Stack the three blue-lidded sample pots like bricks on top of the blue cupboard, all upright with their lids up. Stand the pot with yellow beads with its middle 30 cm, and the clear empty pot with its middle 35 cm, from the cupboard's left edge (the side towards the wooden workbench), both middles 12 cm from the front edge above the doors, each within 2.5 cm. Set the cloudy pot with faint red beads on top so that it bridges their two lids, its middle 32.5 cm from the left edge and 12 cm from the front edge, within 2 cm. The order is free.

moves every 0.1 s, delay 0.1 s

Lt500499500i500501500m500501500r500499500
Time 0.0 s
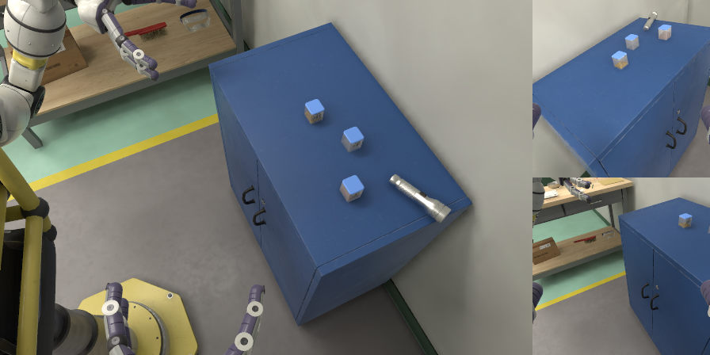C561 R464672282496523597599510501202t529383735i529616735m471616735r471384735e452756146 L435679453591527470464520409202t529617735i529383734m471383734r471617734e295754461

L503501500500501500500t500488500i500512500m500512500r500488500
L509502500500502500500i500512500m500512500r500488500
L519505499500504500500t500490500i500511500m500511500r500489500
L530508498500507500500t500494500i500511500m500511500r500489500
L541510498500510500500t500495500i500511500m500511500r500489500
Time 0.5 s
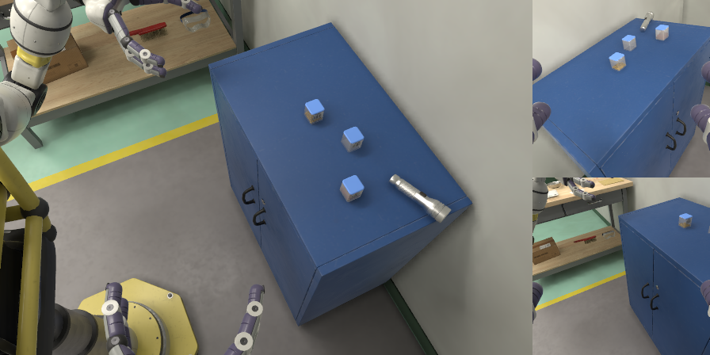C561 R464672282496523597599510501202t529383735i529616735m471616735r471384735e452756146 L440680453590527466460520411181t529604735i529397735m471397735r471603735e297753463

L549513498500511500500t500494500i500511500m500511500r500489500
L553513498500511500500t500493500i500511500m500511500r500489500
L554513497500511500500t500492500i500511500m500511500r500489500
L553513497500510502500t500492500i500511500m500511500r500489500
L549511497501508504500t500492500i500511500m500511500r500489500
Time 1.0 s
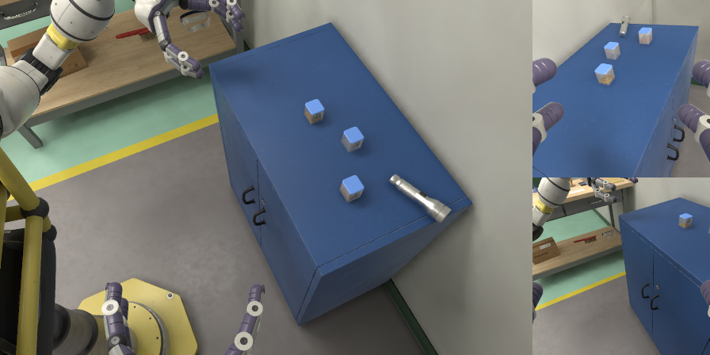C561 R465672282496523597599510501202t529383735i529616735m471616735r471384735e452756146 L469688450578529444438518424149t529591735i529417735m471417735r471583735e314738480

L543509496502506505500t500491500i500512500m500512500r500488500
L534507497503504505500t500491500i500512500m500512500r500488500
L527506498503503504500t500491500i500512500m500512500r500488500e514463519
L522504498502502503500t500491500i500512500m500512500r500488500e510464516
L522505498502501503500t500490500i500512500m500512500r500488500
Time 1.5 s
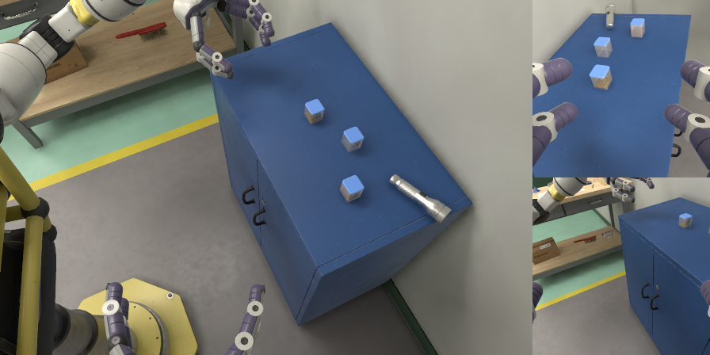C561 R464672282496523597599510502202t529383735i529616735m471616735r471384735e452756146 L486692448567538437428515432116t529577735i529435735m471435735r471565735e327717492

L522505498502502503500t500490500i500512500m500512500r500488500
L521504497502502504500t500490500i500512500m500512500r500488500
L520504497502502504500t500489500i500510500m500510500r500490500
L520504497502502503500t500488500i500505500m500505500r500495500e533505497
L521505497503503503500t500488500i500503500m500503500r500497500e538510494
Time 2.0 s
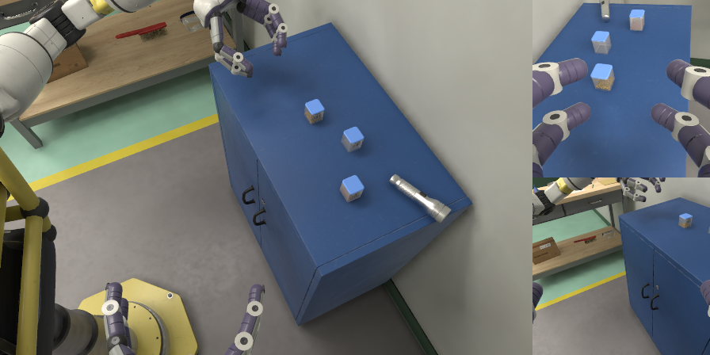C561 R464672282496523597599510502202t529383735i529616735m471616735r471384735e452756146 L495695447561545435424512436086t529562735i529450735m471450735r471550735e338711494

L521506496503503504500t500494500e539508493
L522504494503503504500t500495499i500511498m500511498r500489498
L526506492503503505500t500498500i500502500m500502500r500498500
L529507491504504506500t500490499i500511498m500511498r500489498
L531508491505504506500t500496500i500495501m500495501r500505501
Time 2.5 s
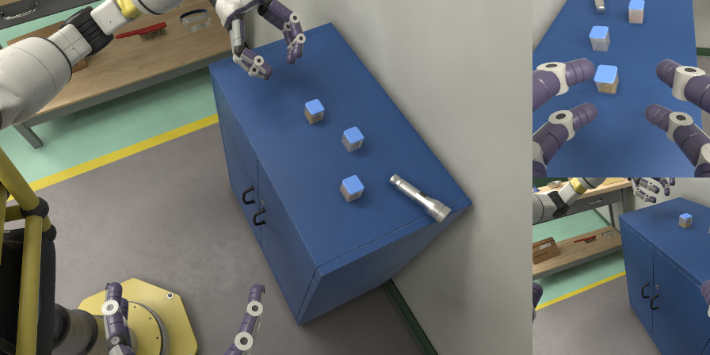C561 R464672282496523597599510501202t529383735i529616735m471616735r471384735e452756146 L507698444553552433418508443069t529551735i529456734m471456734r471544734e360714491

L533508487506505507500
L537511482508506508500
L538512478508506508500
L531511476508505507500t500501500
L523508479507504506500
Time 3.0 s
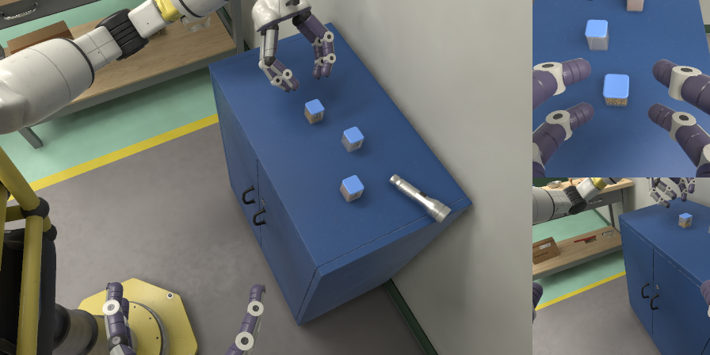C561 R464672282496523597599510502202t529383735i529616735m471616735r471384735e452756146 L526705434534566433411501455069t529547734i529452735m471452735r471548735e395708480

L514505486506502503500
L508503491504500501500
hold
L500500499501499500500
hold
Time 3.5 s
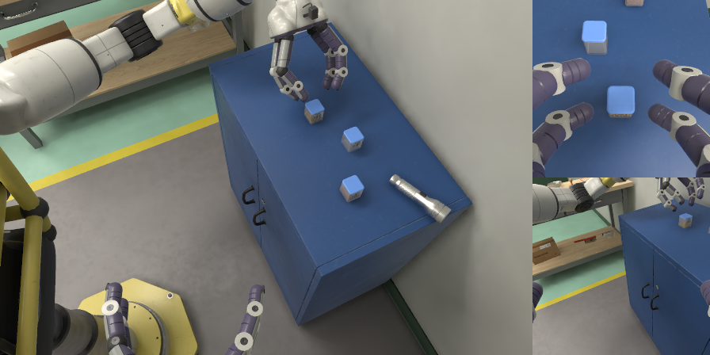C561 R464672282496523597599510501202t529383735i529616735m471616735r471384735e452756146 L530706430530571436410500457070t529548734i529452735m471452735r471548735e402705477

hold
L502505497
L504510494
L505519489
L506524486
L505525487
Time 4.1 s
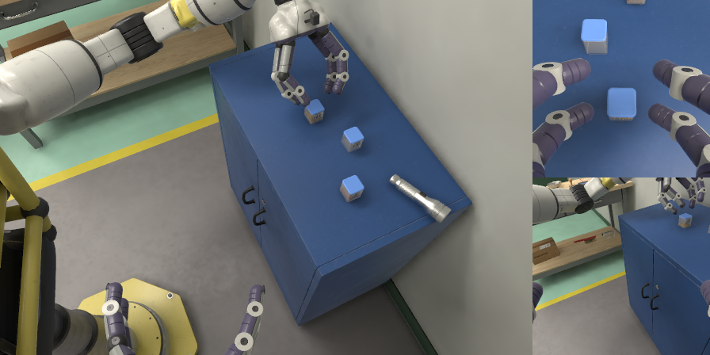C561 R464672282496523597599510501202t529383735i529616735m471616735r471384735e452756146 L531712427530571436410500457070t529548734i529452735m471452735r471548735e402709475

L504521492
L502515496
L501509498
L500504499
hold
